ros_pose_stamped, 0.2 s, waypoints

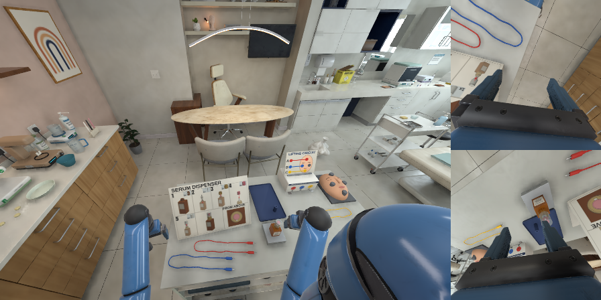R 307 -418 201, 28 -14 -95, 45 89 0, 66. L 471 198 144, 0 0 -100, 0 100 0, 94. Base. Camera 111 -26 900, 74 -24 -63, -31 -95 0
right_pose: {position: {x: 0.3071, y: -0.4181, z: 0.2010}, orientation: {x: 0.231, y: 0.960, z: -0.037, w: 0.152}}
right_gripper: {position: 0.0659}
left_pose: {position: {x: 0.4706, y: 0.1975, z: 0.1445}, orientation: {x: 0.000, y: -1.000, z: 0.000, w: 0.000}}
left_gripper: {position: 0.0940}
base: {forward: 0.0000, left: 0.0000, turn_left: 0.000}

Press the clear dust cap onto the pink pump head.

right_pose: {position: {x: 0.3018, y: -0.4448, z: 0.2008}, orientation: {x: 0.231, y: 0.960, z: -0.038, w: 0.152}}
left_pose: {position: {x: 0.4706, y: 0.1972, z: 0.1445}, orientation: {x: 0.000, y: -1.000, z: 0.000, w: 0.000}}
base: {forward: 0.0001, left: 0.0000, turn_left: 0.000}
